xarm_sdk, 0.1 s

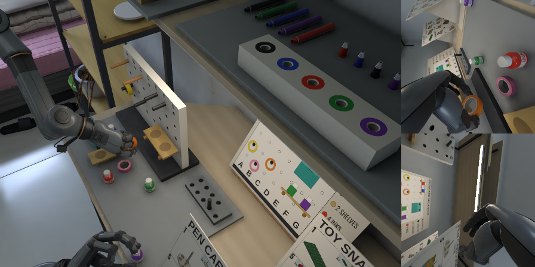R 488 -360 179, 79 -61 -1, 40 50 77, 27, tips 17 25 123, 26 69 125, 6 68 125, -13 40 67. L 601 30 105, 68 37 -63, -43 90 7, 24, tips 17 -18 123, 26 -72 124, 6 -45 64, -14 -43 57. Camera 476 -727 921, 30 62 -73, 90 -44 0
right.set_servo_cartesian([488.4, -359.6, 179.0, 91.0, 40.0, 52.9])
right.set_gripper_position(237)
right.move_thumb(16.8, 25.3, 123.1)
right.move_index(25.5, 68.9, 124.7)
right.move_middle(5.6, 68.2, 124.7)
right.move_ring(-13.1, 40.0, 66.6)
left.set_servo_cartesian([600.6, 30.1, 105.2, 173.7, 50.3, -159.4])
left.set_gripper_position(213)
left.move_thumb(16.8, -17.7, 123.2)
left.move_index(25.8, -71.6, 124.4)
left.move_middle(5.6, -44.9, 63.8)
left.move_ring(-13.5, -42.7, 56.5)

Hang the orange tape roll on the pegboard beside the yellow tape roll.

right.set_servo_cartesian([488.3, -359.9, 179.1, 91.0, 40.0, 52.9])
right.set_gripper_position(236)
right.move_thumb(16.9, 24.5, 123.1)
right.move_index(25.6, 69.2, 124.8)
right.move_middle(5.6, 68.2, 124.8)
right.move_ring(-13.2, 40.2, 66.4)
left.set_servo_cartesian([606.9, 50.9, 113.5, 166.4, 56.8, -170.8])
left.set_gripper_position(78)
left.move_thumb(19.7, -30.9, 121.2)
left.move_index(24.8, -58.9, 121.5)
left.move_middle(5.6, -45.0, 63.8)
left.move_ring(-13.5, -43.0, 56.6)
